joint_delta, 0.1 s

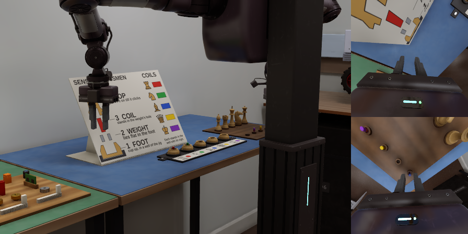R joints 84 84 -119 85 -55 3 32, 356 -545 44, 0 0 -100, 86 -50 0, 22. L joints 98 76 -120 120 -70 -9 72, 360 326 127, 0 0 -100, -87 -50 0, 28. Torso joints 812. Base. Camera -912 1190 429, 72 -67 -18, -68 -73 0

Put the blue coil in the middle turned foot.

R484486495488520505505500 B500500500
